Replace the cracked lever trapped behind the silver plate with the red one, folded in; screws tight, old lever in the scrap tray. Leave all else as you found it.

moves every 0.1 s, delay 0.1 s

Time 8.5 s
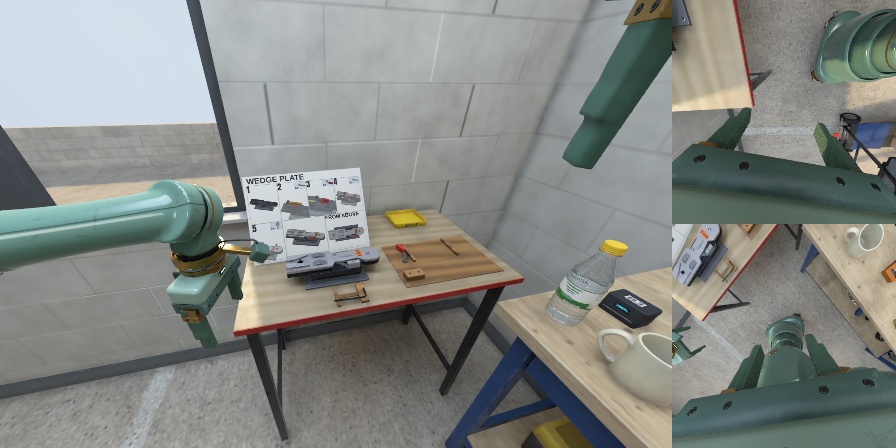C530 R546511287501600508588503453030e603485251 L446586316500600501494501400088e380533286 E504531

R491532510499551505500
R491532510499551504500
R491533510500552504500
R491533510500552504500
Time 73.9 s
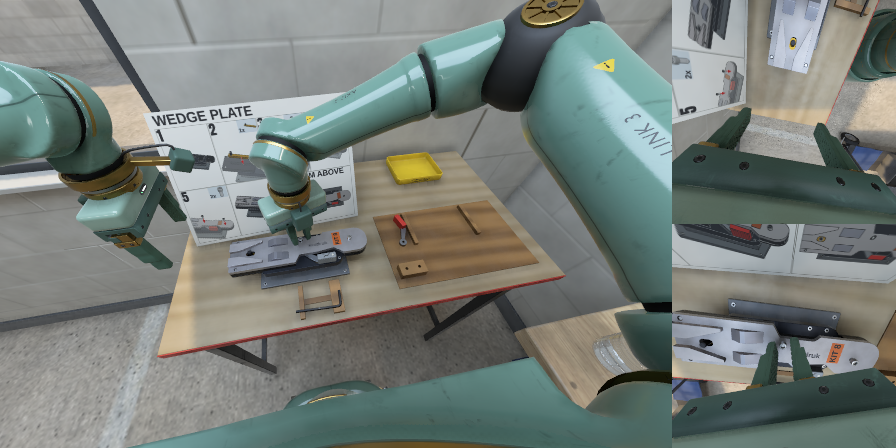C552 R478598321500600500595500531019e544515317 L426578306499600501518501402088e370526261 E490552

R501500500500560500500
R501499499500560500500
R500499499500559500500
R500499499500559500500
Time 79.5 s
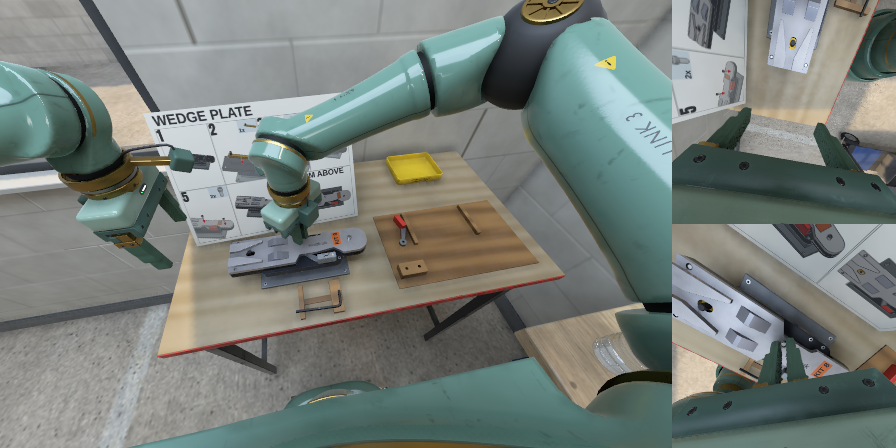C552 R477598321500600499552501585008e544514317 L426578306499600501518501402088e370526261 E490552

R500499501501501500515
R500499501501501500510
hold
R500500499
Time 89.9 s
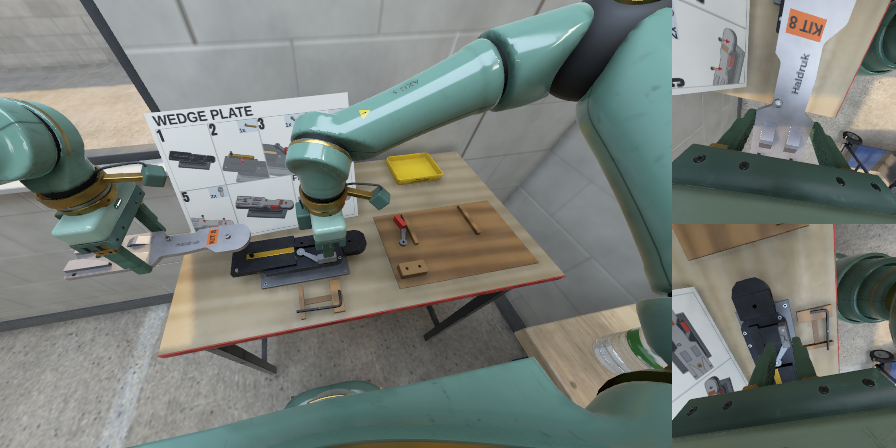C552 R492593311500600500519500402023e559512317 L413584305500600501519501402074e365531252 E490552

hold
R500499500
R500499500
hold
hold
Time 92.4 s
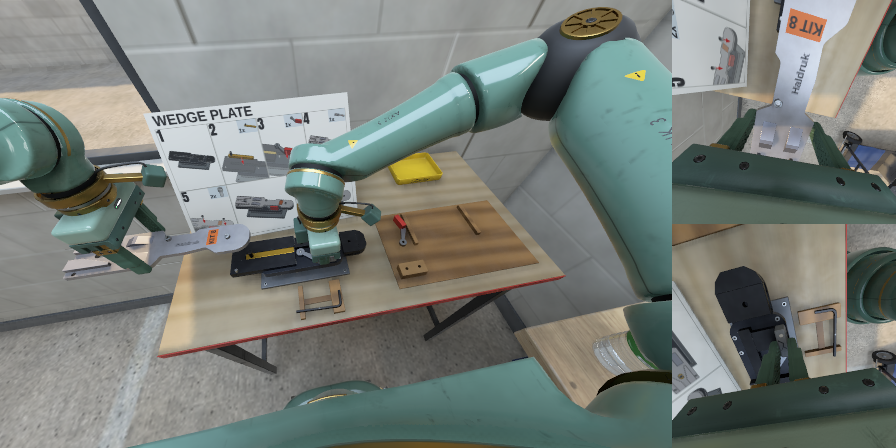C552 R491601310499600500519500402012e556517318 L414584305499600501519501402074e365531252 E490552

R503485502
R508481506
R522485517501500500500
R535491529502500500500
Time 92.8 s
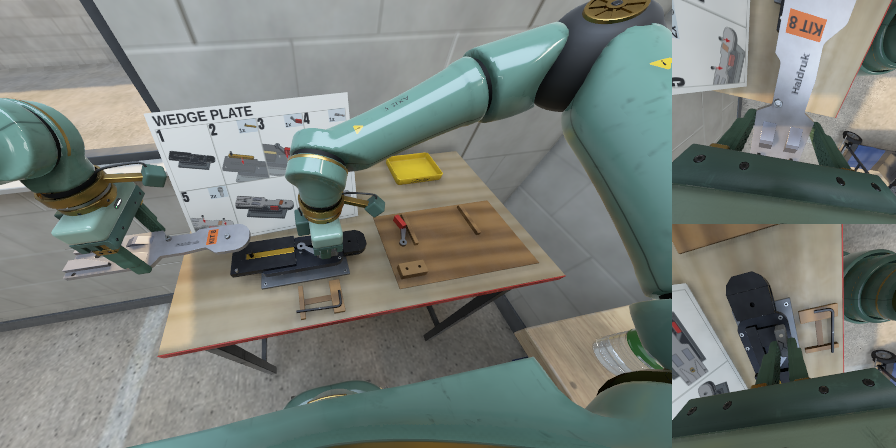C552 R493595313499600500519500402012e562513317 L414584305500600501519501402074e365531252 E490552

R544495537503500500500
R548497540503500499500
R549498539503500499500
R549497539503500499500e535497487
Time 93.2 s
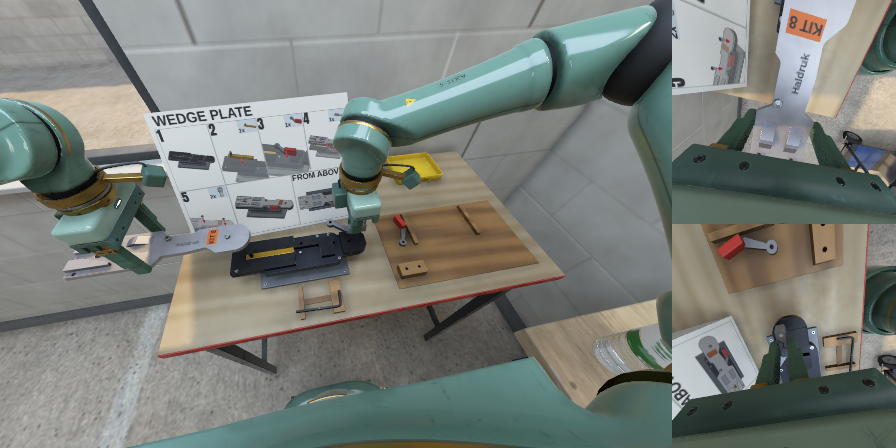C552 R512593329499600504519504402012e580512313 L413584305500600501519501402074e365531252 E490552

R548498539503500500500e530497487
R545499541503501500500e525501489
R540501545504501499500 L500498499
R535506549504500499500
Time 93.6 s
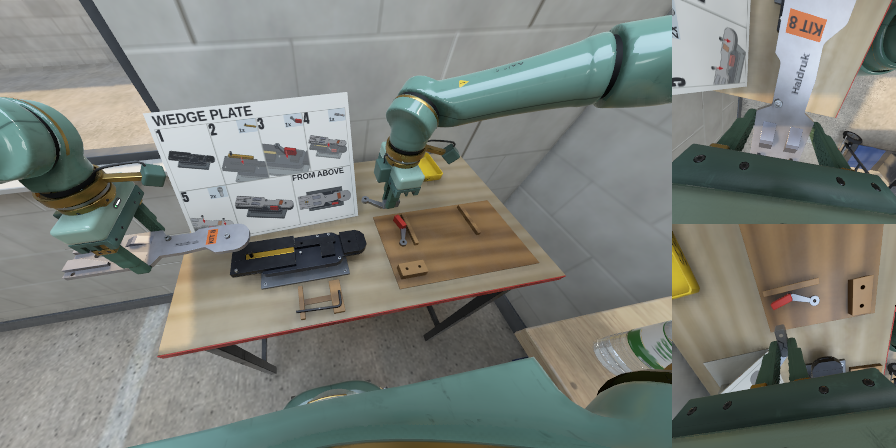C552 R532593346499600508518508402012e591513308 L413584305499600501519501402074e365531252 E490552

R532509551503500499500
R531512551503500500500
R530512552504500500500
R530511553504500499500
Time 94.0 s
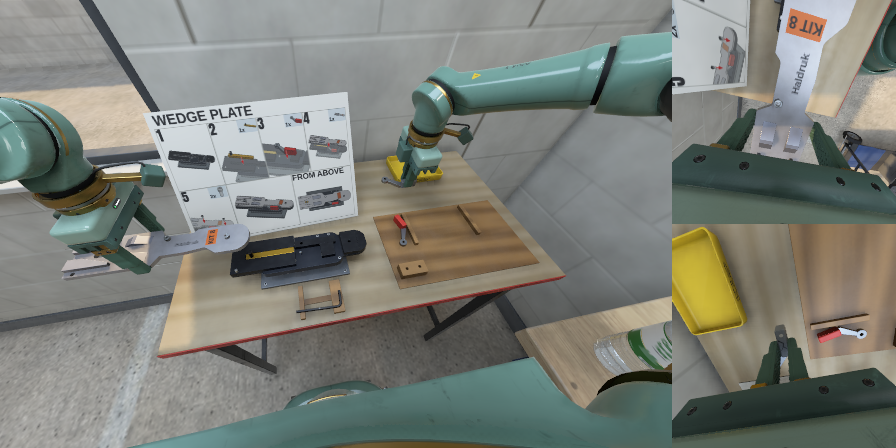C552 R546597368499599511519511402012e590519311 L413584305499600501519501402074e365530251 E490552

R529511553504500499500
R527510551504500500500
R521508542504500500500
R515506530
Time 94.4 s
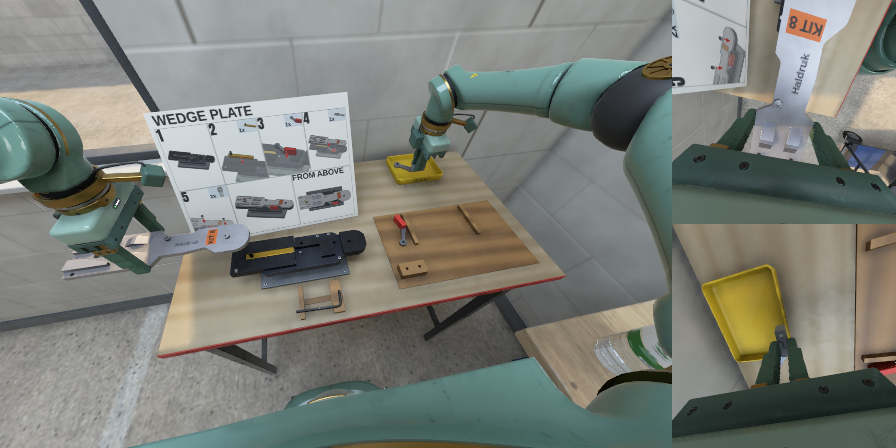C552 R559602390499599515519515403012e580529316 L413584305499600501519501402074e365530251 E490552

R507502516
R501500506
hold
hold
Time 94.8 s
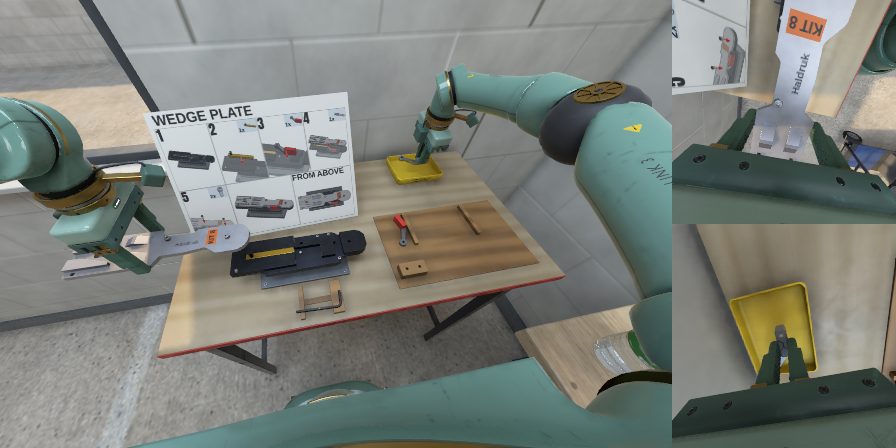C552 R562603396500599517519517403012e575533318 L413584305499600501519501402074e365530252 E490552

hold
R500505500
R501512500
R500517500
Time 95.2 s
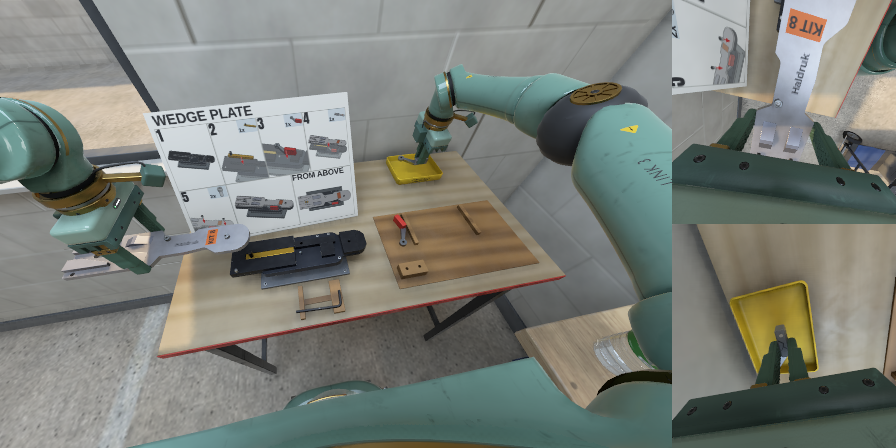C552 R562605397500599517519517403012e574534318 L413584305499600501519501402074e365530252 E490552

R500518501501500500500
R500513501
R500508500500500500516
R501503499500500500500
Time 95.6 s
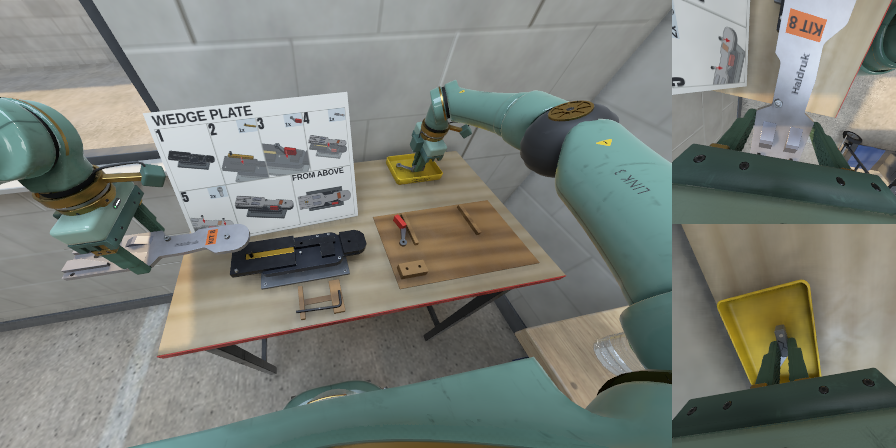C552 R562611397500598518519517403012e571539318 L413584305499600501519501402074e365530251 E490552

hold
hold
hold
hold
R500492499
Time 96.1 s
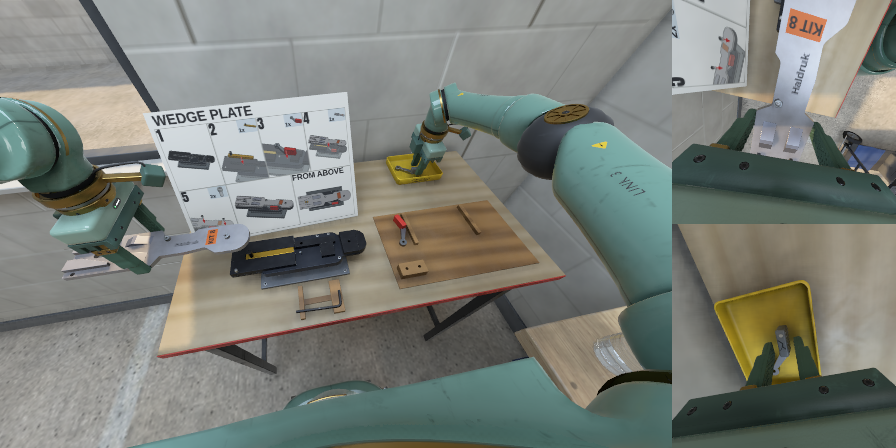C552 R562612397500598517519517403028e572539318 L413584305499600501519501402074e365530252 E490552

R500485497500499500500
R498478493500495499500
R495476486499489498494
R489484471497474496500
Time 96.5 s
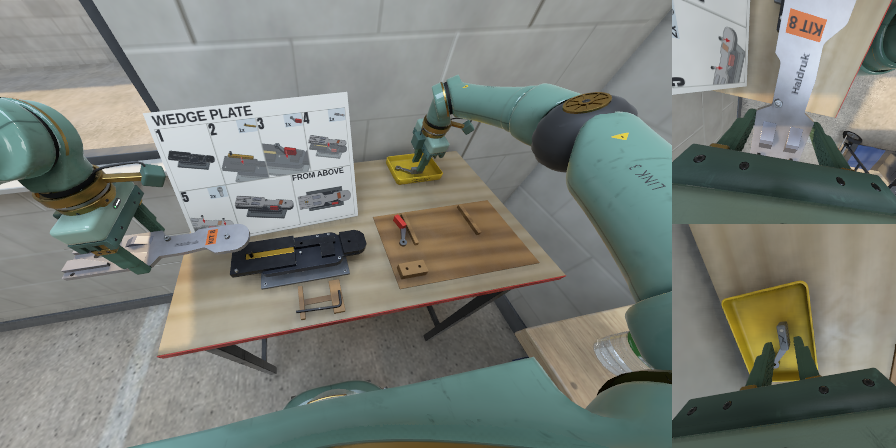C552 R561605395500598518524517404028e578531317 L413584305499600501519501402074e365530251 E490552

R483494456495460495500
R481499448495452494500
R481500446495449494500
R480501445494447495500
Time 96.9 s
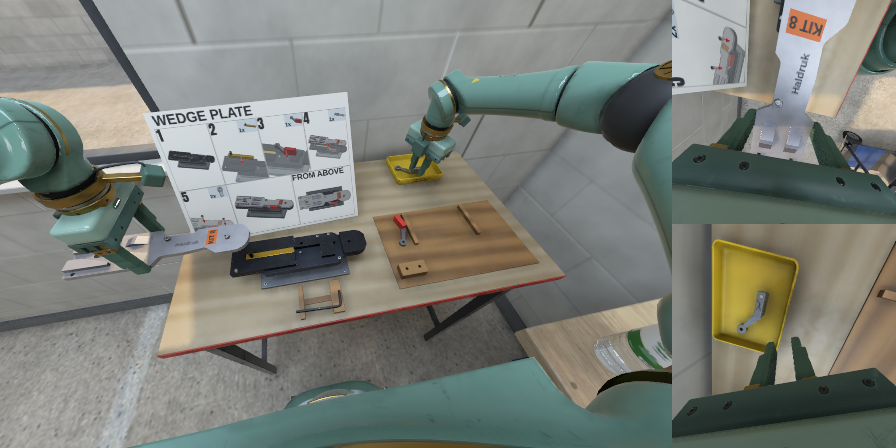C552 R554603377500599512575508434022e590522311 L413584305500600501519501402074e365530252 E490552

R479501445494447496500e511486492
R479502445494447497500
R480503446494449497500
R484502455495458498500
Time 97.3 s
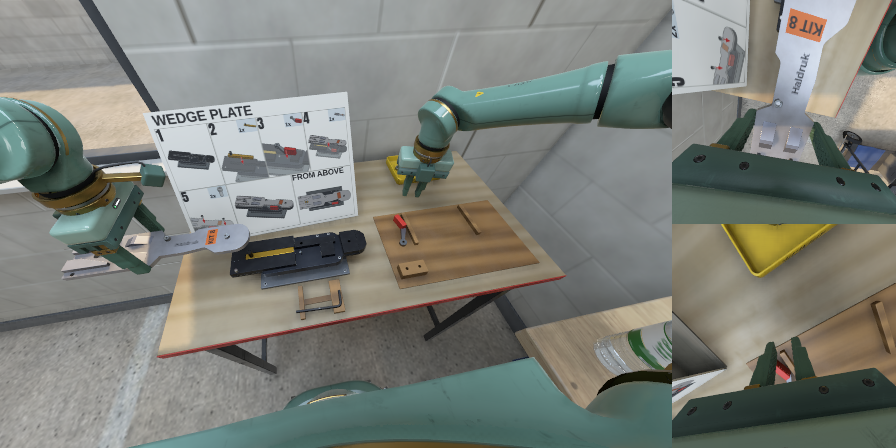C552 R545603354499600504600500507022e595517308 L413584305499600501519501402074e365530252 E490552

R488500468496470499500
R493500483497484500500
R497500494498494500500
hold
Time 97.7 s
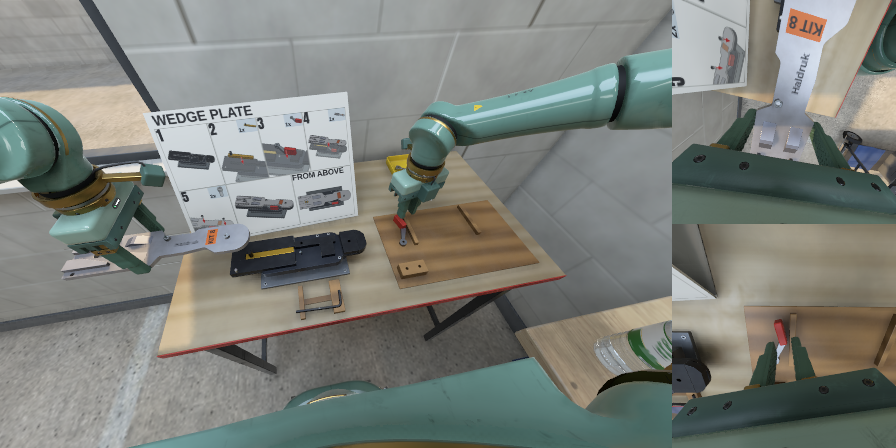C552 R540603343500600500590500543022e595516307 L413584305499600501519501402074e365530252 E490552

hold
hold
hold
hold
R500504499500500500504
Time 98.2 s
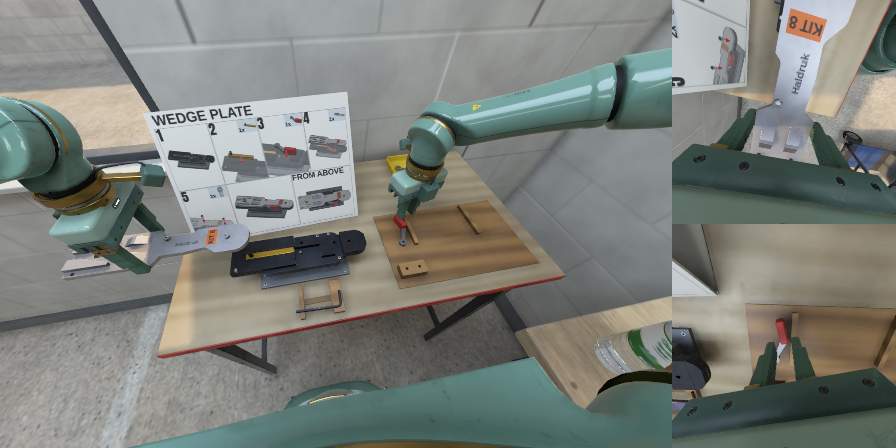C552 R540603343500600499590500543022e595516307 L413584305499600501519501402074e365530251 E490552

R500507499
R500510499500501500497
R499512499
R499513499
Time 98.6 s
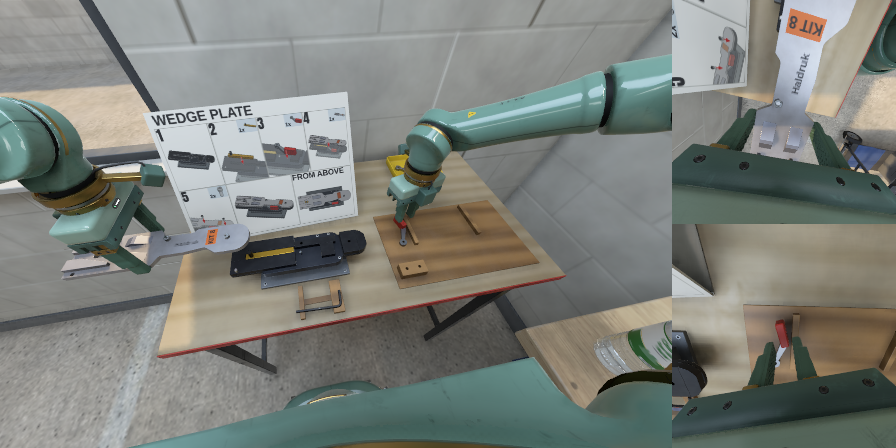C552 R540608343500600499590500543023e594518308 L413584305499600501519501402074e365530252 E490552

R500512500
R500509500
R500506500
R500503500
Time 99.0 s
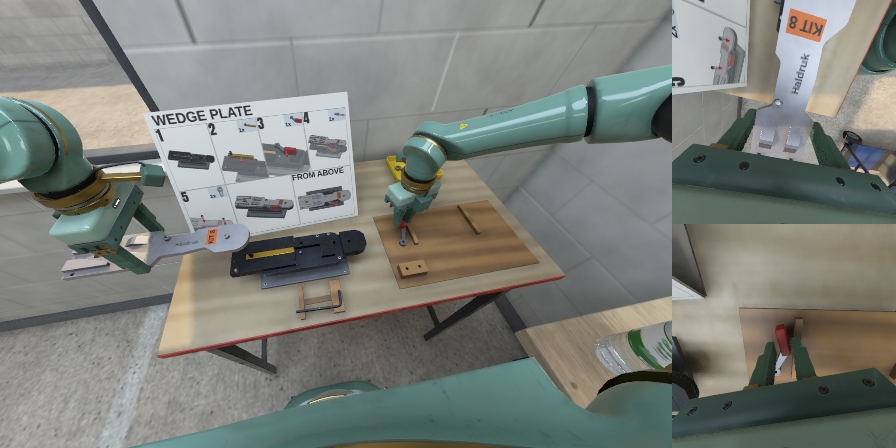C552 R540612343500600499590500543023e593521309 L413584305499600501519501402074e365530251 E490552

hold
hold
R501499499501500500477
hold
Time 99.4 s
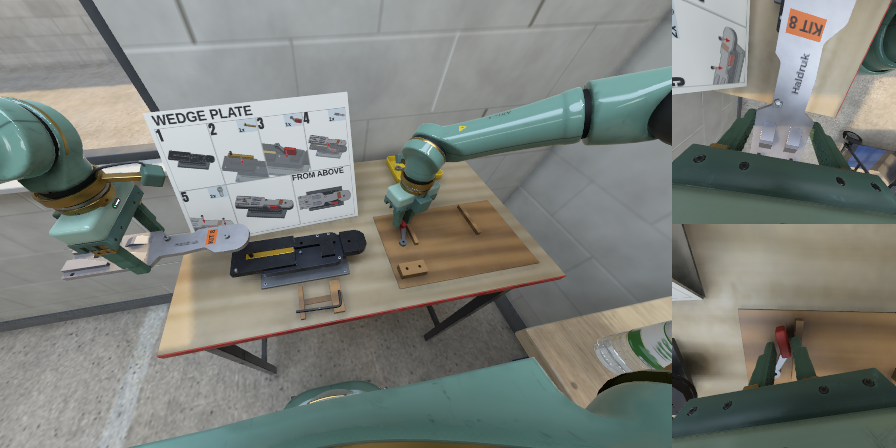C552 R540613343500600500590500543012e593521309 L413584305499600501519501402074e365530251 E490552

R500500499500500500500
hold
hold
hold
R501492499
